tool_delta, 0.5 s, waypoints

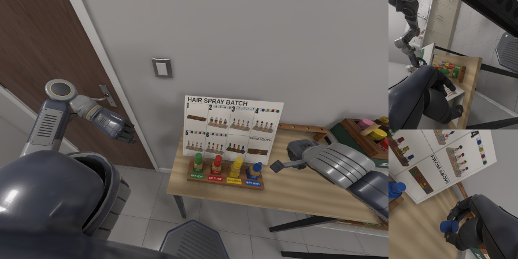R 375 431 229, 44 90 -3, 9 -1 100, 18, tips 15 31 124, 24 64 125, 6 65 125, -10 43 56, -22 42 51. L -254 405 321, 34 90 29, -74 6 67, 19, tips 15 -24 124, 15 -71 126, 7 -44 74, -10 -41 66, -22 -39 60. Base. Camera 592, 0 74 67, 100 0 0

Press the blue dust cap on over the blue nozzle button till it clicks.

R592499438501500503485t502520493i498489497m500490496r500500500l501500500 L500501500500500500501t500500500i500500500m500500500r500500499l501500499 B500500500
